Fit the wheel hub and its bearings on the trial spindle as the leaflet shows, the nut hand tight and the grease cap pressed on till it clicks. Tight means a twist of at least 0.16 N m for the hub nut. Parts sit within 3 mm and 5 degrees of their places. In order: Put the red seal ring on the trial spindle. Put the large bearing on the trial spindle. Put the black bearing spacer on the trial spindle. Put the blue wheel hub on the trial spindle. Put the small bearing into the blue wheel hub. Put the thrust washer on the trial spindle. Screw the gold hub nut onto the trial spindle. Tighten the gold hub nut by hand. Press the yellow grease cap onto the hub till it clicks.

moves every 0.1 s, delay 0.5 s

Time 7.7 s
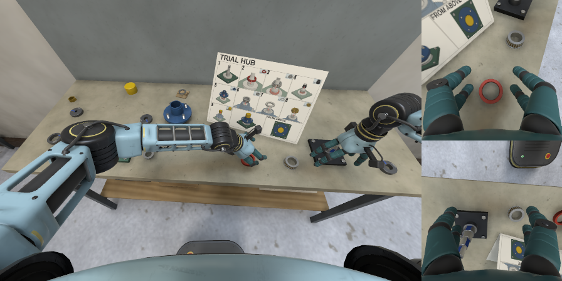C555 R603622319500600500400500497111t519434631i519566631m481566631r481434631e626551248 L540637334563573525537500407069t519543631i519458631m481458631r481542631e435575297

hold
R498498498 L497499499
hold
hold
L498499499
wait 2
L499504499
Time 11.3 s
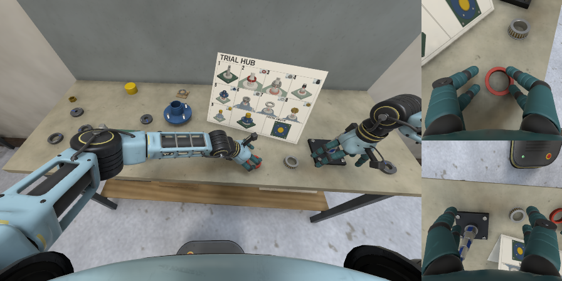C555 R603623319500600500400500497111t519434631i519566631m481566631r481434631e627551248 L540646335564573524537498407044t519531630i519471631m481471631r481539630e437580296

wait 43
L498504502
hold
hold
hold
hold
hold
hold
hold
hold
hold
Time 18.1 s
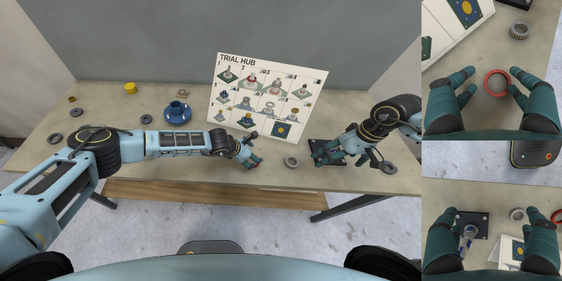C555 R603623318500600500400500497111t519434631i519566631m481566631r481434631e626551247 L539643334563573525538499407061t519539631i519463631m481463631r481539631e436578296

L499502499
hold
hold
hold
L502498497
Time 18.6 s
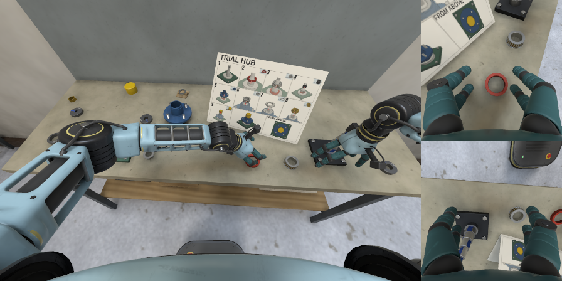C555 R603623318500600500400500497111t519434631i519566631m481566631r481434631e627551247 L539636335563573526537500407069t519543631i519458631m481458631r481542631e434575297

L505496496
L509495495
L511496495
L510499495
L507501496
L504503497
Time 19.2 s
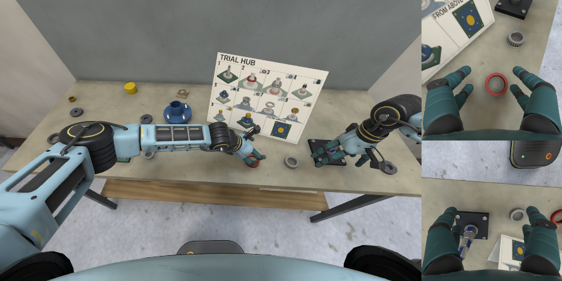C555 R603623318500600500400500497111t519434631i519566631m481566631r481434631e627551247 L539637335563573525537500407069t519543631i519458631m481458631r481542631e434575297

L501503498
hold
R499499499
hold
hold
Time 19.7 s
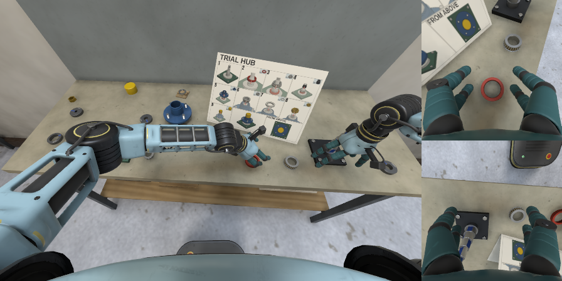C555 R603623318500600500400500497111t519434631i519566631m481566631r481434631e626551247 L543636333563573525537500407069t519543631i519458631m481458631r481542631e437576297

L499505499
L498511499
L498518499
L498522499
L499522499
L499520498
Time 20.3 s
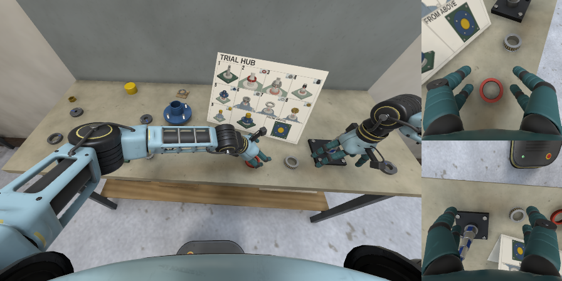C555 R603623318500600500400500497111t519434631i519566631m481566631r481434631e626551247 L544637333563573525537500407069t519543631i519458631m481458631r481542631e438576297

L499515498
L499510499
hold
hold
hold
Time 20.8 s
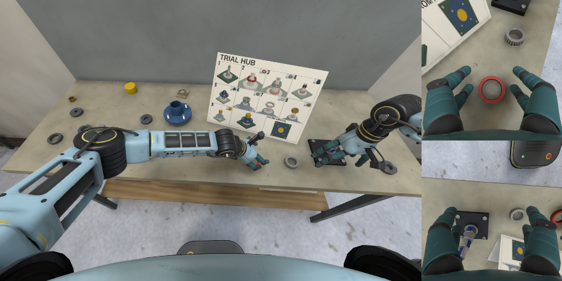C555 R603623318500600500400500497111t519434631i519566631m481566631r481434631e627551247 L544643333563573525537500407069t519543631i519458631m481458631r481542631e440579296

hold
L499500498t500495500i500505500m500505500r500495500
L499501498t500488500i500511500m500511500r500489500
Li500511500m500511500r500489500
Lt500489500i500511500m500511500r500489500
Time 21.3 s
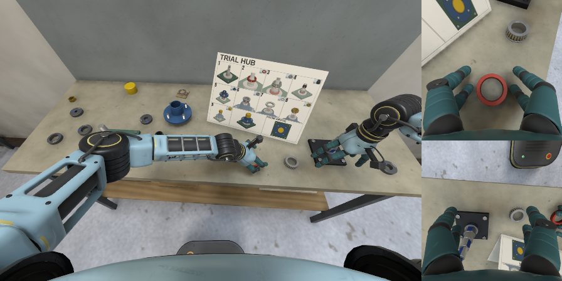C555 R603623318500600500400500497111t519434631i519566631m481566631r481434631e626551247 L544648333563573525537500407069t519543631i519458631m481458631r481542631e441581295

Lt500500499i500502499m500504499r500497499
Lt500498499i500506498m500510498r500491498
Lt500495498i500511497m500516497r500484497
Lm500517497r500483497
hold
hold
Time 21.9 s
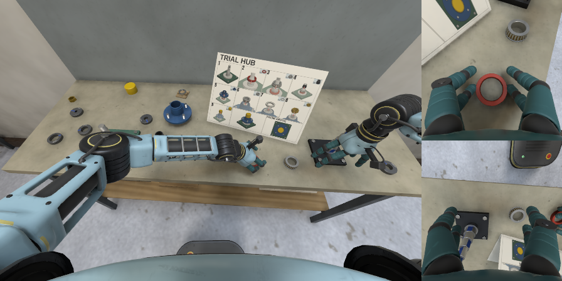C555 R603623319500600500400500497111t519434631i519566631m481566631r481434631e627551247 L544648333563573526537500407047t519531631i519468632m481464632r481535632e441581295

R495502501t500506500i500494500m500494500r500506500 L498495499
R490505504t500512500i500488500m500488500r500512500 L496490500
R480511510t500512500 L490482501
R471516515t500511500i500489500m500489500r500511500 L480476502
R461521521t500511500i500489500m500489500r500511500 L465473504
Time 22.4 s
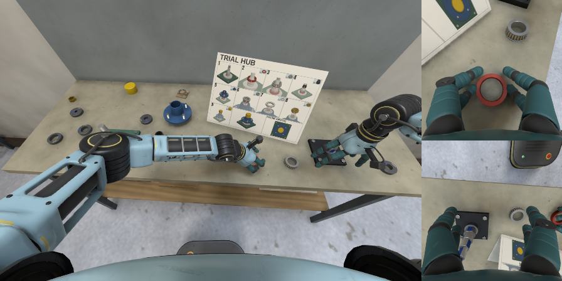C555 R603623319500600500400500497111t519434631i519566631m481566631r481434631e626551247 L544648333563573525537500407030t519525629i519479629m481465631r481535631e441581295

R455525524t500511500i500489500m500489500r500511500e486502546 L451473505e453478504
R456526523t500502500i500496500m500496500r500504500 L439476507
R462524520t500512499i500481499m500481499r500519499 L432479507500499500500
R472520514t500502500i500498500m500498500r500502500 L428480508
R482516508t500514499i500481498m500481498r500519498 L427481507
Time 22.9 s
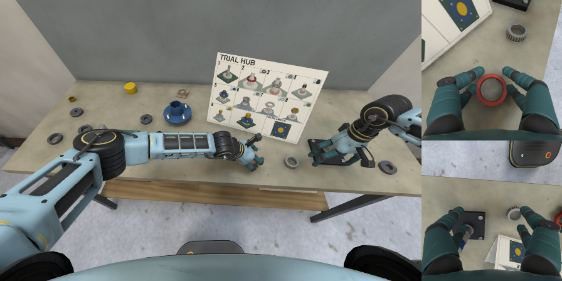C555 R598626321500600500400500497090t519447631i519554631m481554631r481446631e625551252 L541644333563573526538500407028t519525629i519480629m481465631r481535631e437579296

R490512503t500497500i500504500m500504500r500496500 L427481508
R496507501 L427482508499500500500
R498503500i500509500m500509500r500491500 L426481508
R499501499 L426481509499499500500
L426481509
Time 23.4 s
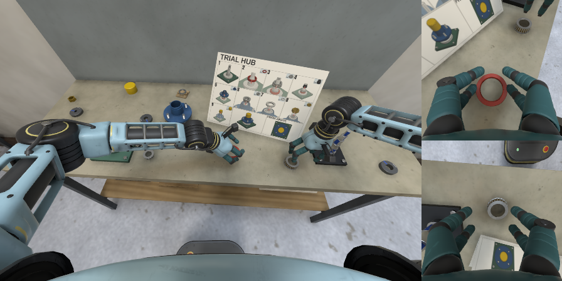C555 R584635329500600499400500497060t519461631i519538632m481538632r481462632e620552268 L519634336563573527539500408028t519525629i519480628m481465631r481535631e417571294

L426481509
L426481508e467489463
L426481508e472489465
L426481509500499500500
L426481509
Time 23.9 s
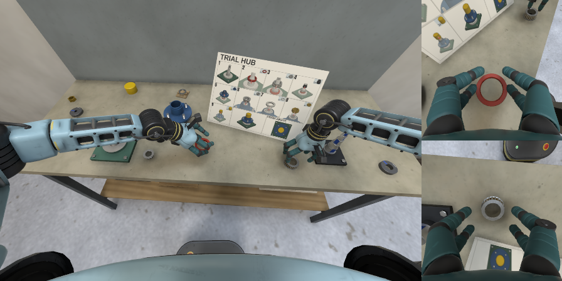C555 R581639331500600500400500497066t519459631i519541631m481541631r481459631e619553271 L491627339563573527539500408028t519525629i519480628m481465631r481535631e396563283

L426481509
L426481509
L427481509
L427481509500499499500
L427481509
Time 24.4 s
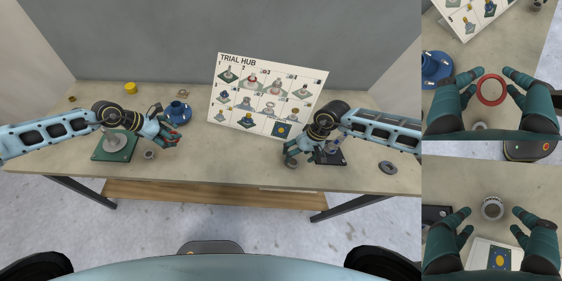C555 R581639331500600500400500497067t519458631i519542631m481542631r481458631e619553271 L462621342562573527540500408028t519525629i519480628m481465631r481535631e383558269

L427481508
L432483508
L439485507
L453488505
L467491503e502496506
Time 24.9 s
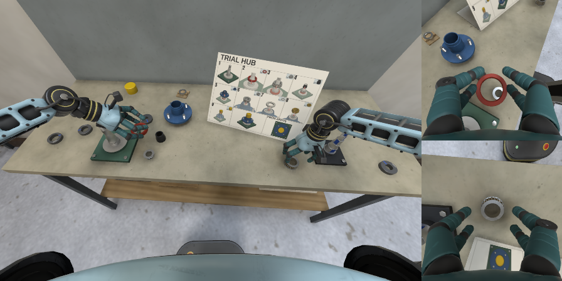C555 R581639331500600500400500497067t519458631i519542631m481542631r481458631e619553271 L433613346562573528541500409028t519525629i519480628m481465631r481535631e378556259

L481494501
hold
hold
hold
hold
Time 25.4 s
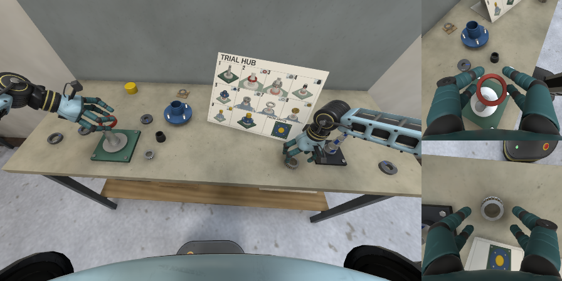C555 R581639331500600500400500497067t519458631i519542631m481542631r481458631e619553271 L408607349563573528542499409028t519525629i519480628m481465631r481535631e377555257

hold
hold
R501500499 L501499499
R502500499 L502500500
hold
hold
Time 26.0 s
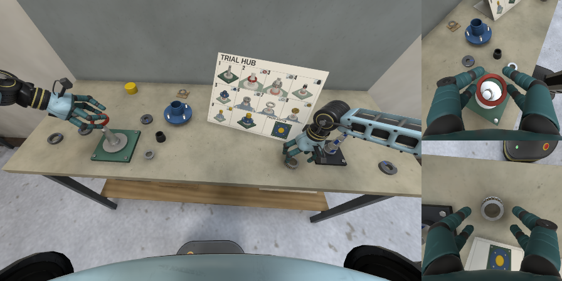C555 R581639331500600500400500497067t519458631i519542631m481542631r481458631e619554271 L403606349562573528542499409028t519525629i519480628m481465631r481535631e377554258

L501499499
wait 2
R499505499t500505500i500495500m500495500r500505500
R499511499
R498519499t500505500i500495500m500495500r500505500
R499523499t500505500i500495500m500495500r500505500
R499523499t500505500i500495500m500495500r500505500
R500521498t500505500i500495500m500495500r500505500
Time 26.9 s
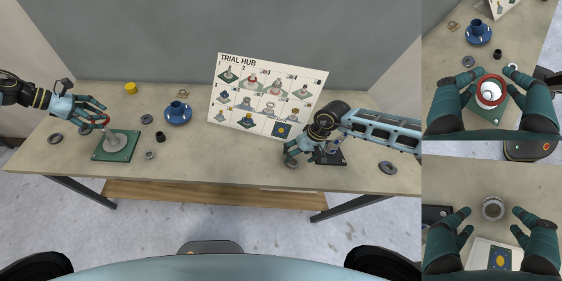C555 R582639331500600500400500497067t519458631i519542631m481542631r481458631e619554271 L403606349562573528542499409028t519525629i519480628m481465631r481535631e377554258

R500516499t500505500i500495500m500495500r500505500
R500511498t500505500i500495500m500495500r500505500
R500505499t500505500i500495500m500495500r500505500
Rt500505500i500495500m500495500r500505500
Rt500501500i500495500m500495500r500505500
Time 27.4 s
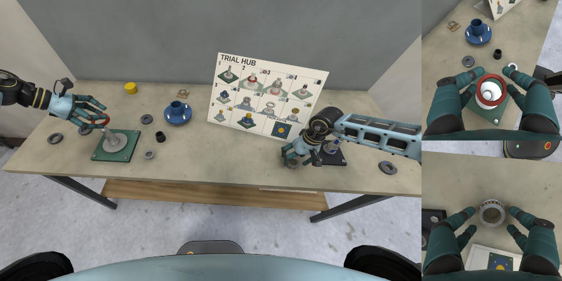C555 R581646331500600499400500497053t519466631i519535631m481535631r481465631e618556273 L403606349562573528542499409028t519525629i519480628m481465631r481535631e377554258

Rt500499500i500499500m500499500r500505500
Rt500504499i500496499m500496499r500504499
Rt500509498i500489497m500489497r500511497
Rt500512497i500485496m500485496r500515496
hold
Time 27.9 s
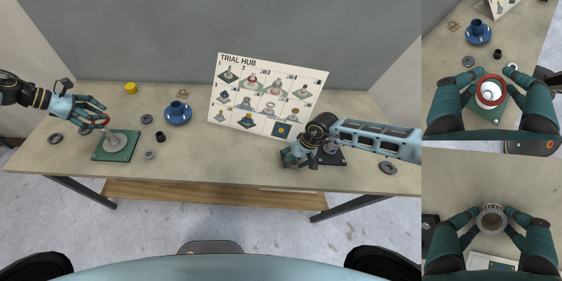C555 R581650331500600500400500497040t519473631i519529631m481529631r481472631e617557274 L403606349562573528542499409028t519525629i519480628m481465631r481535631e377554258

R500499499t500509498
R500495499 L499499499501496500500
R499489499 L498499499500490500500
R493480500500499500500 L495498499500480500500
R485472500 L493498499500470501500
R473465501500497500500 L491498500500459501500
R462462502500496500500t500510498i500483496m500484496r500515496 L490498501500453501500
R452462503500494500500t500511497i500481495m500482495r500517495 L491499502501455500500
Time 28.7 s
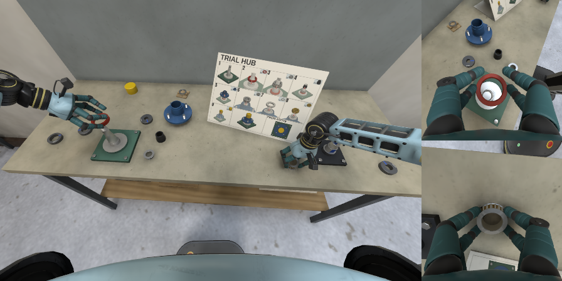C555 R581650331500600500400500497036t519475631i519527631m481527631r481474631e617557274 L403606350562573529543500410028t519525629i519480628m481465631r481535631e377554258

R445463504500493500500t499512497i500479494m500480494r500519494e483488526 L493500502502461499500
R441464504500493500500i500480494 L496504502502471499500
R440464504500493500500 L498508501501481499500
R440464503500494500500 L499510500
R440464503500494501500 L500511499
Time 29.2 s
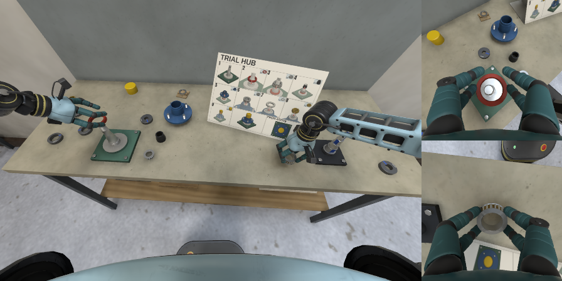C555 R572638331500600500400500494036t519475631i519527631m481527631r481474631e617555275 L399606351540575553579500439028t519525629i519481628m481466631r481535631e374552247

R440464503500495501500 L501509498
R441464504500496501500 L501506498501499500500
R445467503
R451471502
R462477501
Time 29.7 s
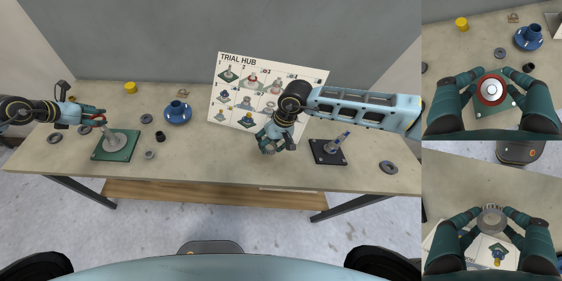C555 R549623333501600500401501485035t519475631i519527631m481526631r481474631e609550285 L397608352522573564595500468028t519525629i519481628m481466631r481535631e373551242

R473483501
R485490500 L501499499
hold
hold
hold
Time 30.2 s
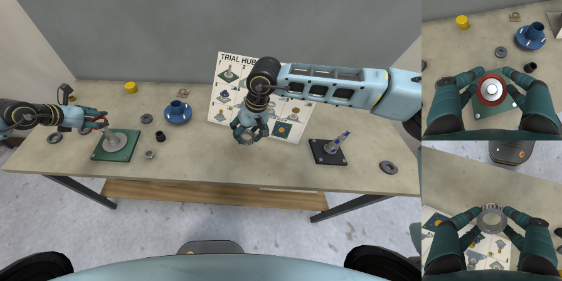C555 R528611334501600500402500480035t519475631i519527631m481526631r481474631e595545296 L397610352521573565595500469028t519525629i519481628m481466631r481535631e373552242

hold
hold
R502499499500499500500
L502499498
hold
hold
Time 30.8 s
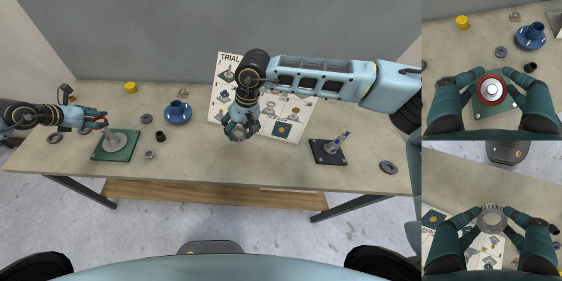C555 R522608334500600500402500480035t519475631i519527631m481526631r481474631e590544299 L397611352521573565595500469028t519525629i519481628m481466631r481535631e373552242

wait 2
L501503498501500500500
L501509498502500499500
L501518497504500499500
L501525497506500498500
L501531496507500498500
L501535496507500498500
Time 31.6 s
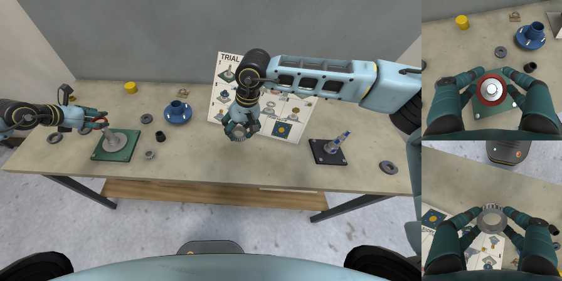C555 R522608335500600500402500480035t519475631i519527631m481526631r481474631e590544299 L398611352521573565595500469028t519525629i519481628m481466631r481535631e373552242

L500537495507500498500
L500537495507500498500
L499532495506500498500
L499526496
L499520497
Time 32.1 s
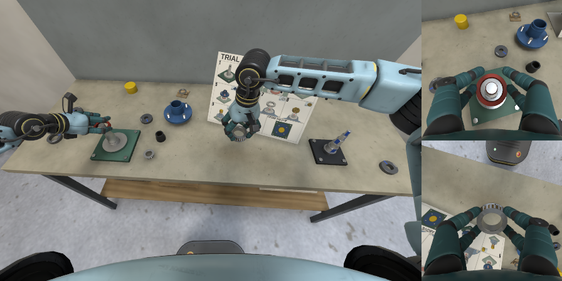C555 R522608335500600500402500480035t519475631i519527631m481526631r481474631e590544299 L398618351523569569595500469028t519525629i519481628m481466631r481535631e373553242

L500514498
L501509500
L502505501
L503503502499500501500e502498510
L503501503496500501500e502493512
